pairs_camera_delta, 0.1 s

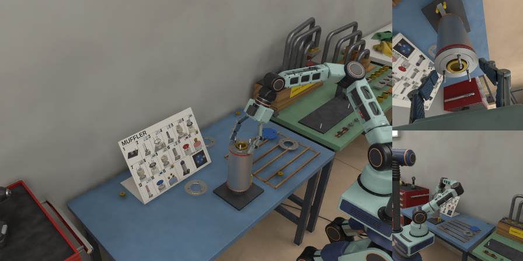R 187 54 1445, -42 87 27, 55 48 -69, 106. Base. Camera 1144, 0 -82 -57

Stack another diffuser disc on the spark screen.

position x=+0 y=-1 z=-1 grip=+14 | base forward=+0 left=+0 turn_left=+0.0
